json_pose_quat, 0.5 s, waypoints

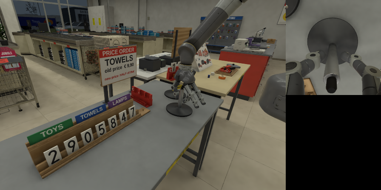R 600 -2 905, 0 0 -100, -98 -21 0, 33, tips 0 -29 176, 30 125 157, 0 27 178, -30 124 157. Base. Camera -7 539 1289, 82 -39 -43, -42 -91 2
{"arm": {"position": [0.600, -0.002, 0.905], "rotation": [0.001, 0.779, -0.627, 0.002], "gripper": 0.033, "thumb": [0.000, -0.029, 0.176], "index": [0.030, 0.125, 0.157], "middle": [0.000, 0.027, 0.178], "ring": [-0.030, 0.124, 0.157]}, "base": [0.000, 0.000, 0.000]}

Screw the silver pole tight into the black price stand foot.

{"arm": {"position": [0.599, -0.002, 0.906], "rotation": [0.001, 0.701, -0.713, 0.002], "gripper": 0.005, "thumb": [0.000, -0.015, 0.172], "index": [0.030, 0.121, 0.161], "middle": [0.000, 0.005, 0.172], "ring": [-0.030, 0.119, 0.161]}}
